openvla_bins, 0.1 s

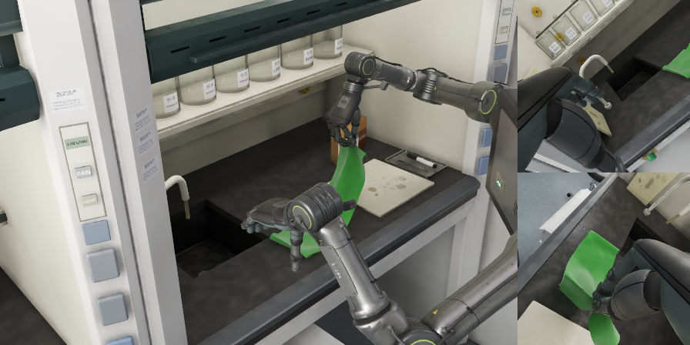R 296 -97 1936, 23 76 61, -70 56 -44, 0, tips 18 45 150, 25 61 150, 5 62 151, -15 58 145, -33 60 130. L 45 158 1331, -9 76 64, 51 59 -63, 114, tips 18 13 147, 25 -124 148, 5 -125 149, -15 -125 145, -33 -123 122. Camera 1117, -5 -88 -47

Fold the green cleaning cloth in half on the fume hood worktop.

119 121 116 124 127 131 0 128 128 128 128 128 128 128 128 128 128 128 128 128 128 128 128 128 128 128 128 128 255 128 128 128 128 128 128 128 128 128 128 128 128 128 128 128
